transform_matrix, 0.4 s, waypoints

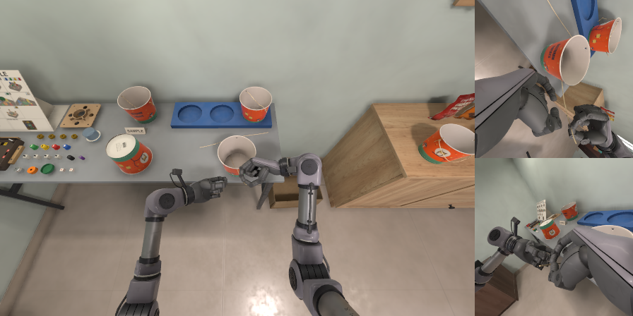R 440 -18 1010, -56 69 -46, 78 63 0, 0, tips 15 41 109, 21 49 110, 5 45 64, -12 42 57, -28 39 52. L 448 33 989, 14 -99 2, -48 -5 88, 4, tips 16 -32 108, 22 -60 109, 5 -44 74, -11 -40 66, -27 -38 59. Base. Head 0 62. Camera 224 0 1596, 47 0 -88, 0 -100 0
right matrix: -0.290 0.777 -0.559 0.440 0.363 0.629 0.687 -0.018 0.886 -0.003 -0.465 1.010; gripper: 0.000; thumb: 0.015 0.041 0.109; index: 0.021 0.049 0.110; middle: 0.005 0.045 0.064; ring: -0.012 0.042 0.057; little: -0.028 0.039 0.052
left matrix: 0.867 -0.478 0.141 0.448 0.132 -0.053 -0.990 0.033 0.480 0.877 0.017 0.989; gripper: 0.004; thumb: 0.016 -0.032 0.108; index: 0.022 -0.060 0.109; middle: 0.005 -0.044 0.074; ring: -0.011 -0.040 0.066; little: -0.027 -0.038 0.059
base: 0.000 0.000 0.000
head: 0.001 1.083

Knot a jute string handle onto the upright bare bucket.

right matrix: -0.327 0.738 -0.590 0.441 0.355 0.674 0.647 -0.024 0.876 0.002 -0.482 1.010; thumb: 0.016 0.046 0.106; index: 0.021 0.044 0.107; little: -0.027 0.039 0.053
left matrix: 0.479 -0.873 -0.086 0.476 -0.349 -0.100 -0.932 0.019 0.805 0.477 -0.353 0.978; thumb: 0.016 -0.032 0.109
